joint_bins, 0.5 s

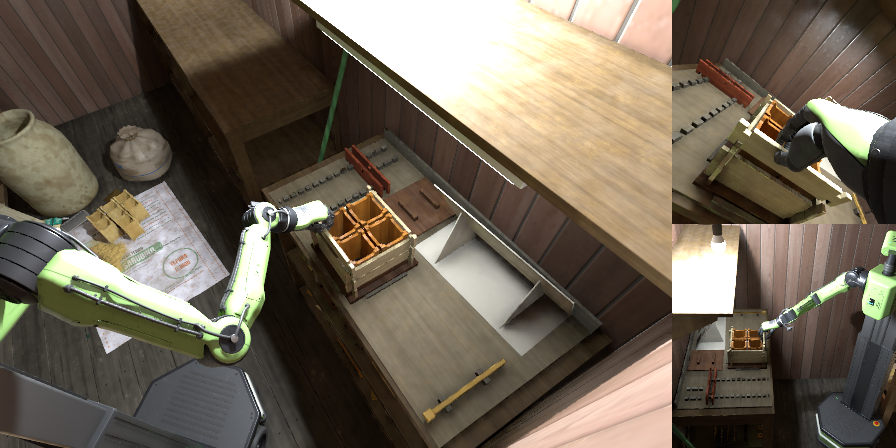R joints -1 44 104 -68 56, 495 -477 194, 17 -23 -96, 72 -64 28, 4, tips 16 36 124, 24 56 126, 7 56 126, -10 38 58. Torso joints 874. Base. Camera -94 -746 1054, 56 22 -80, 27 -96 -8

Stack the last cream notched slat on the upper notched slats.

129 123 118 137 125 0 128 128 128 128 128 128 128 128 128 128 128 128 128 128 128 128
